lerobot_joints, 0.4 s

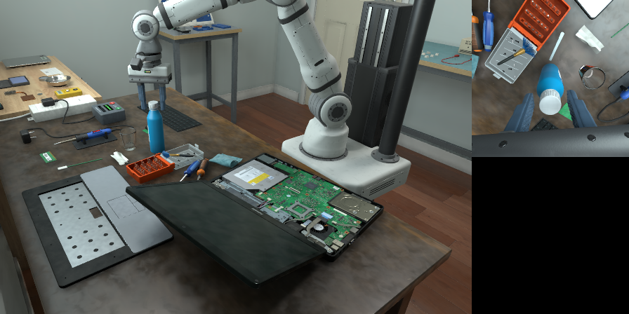R joints 24 24 87 0 69 -76, 565 -230 152, 0 0 -100, 78 -62 0, 46. Torso joints 305. Base. Camera 945 730 546, -50 -71 -49, -82 57 2
{"j1.pos": 24.4, "j2.pos": 23.9, "j3.pos": 87.4, "j4.pos": -0.1, "j5.pos": 68.7, "j6.pos": -75.7, "grip.pos": 42, "t1.pos": 304.6, "forward.pos": 0.0, "left.pos": 0.0, "turn_left.pos": 0.0}

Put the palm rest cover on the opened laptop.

{"j1.pos": 24.4, "j2.pos": 23.3, "j3.pos": 85.4, "j4.pos": -0.1, "j5.pos": 71.3, "j6.pos": -75.7, "grip.pos": 42, "t1.pos": 304.7, "forward.pos": 0.1, "left.pos": 0.0, "turn_left.pos": 0.0}
